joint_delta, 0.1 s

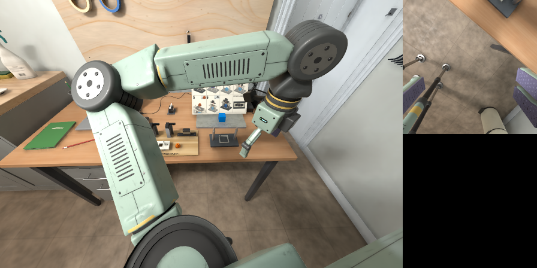R joints -19 116 58 122 55 100 -135, 433 -263 251, 8 -3 -100, 36 -93 5, 120. Torso joints 561. Base. Camera 233 -25 553, 67 -21 -71, -30 -95 0

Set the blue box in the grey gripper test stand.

R497468541479598502604500 T499 B500500500
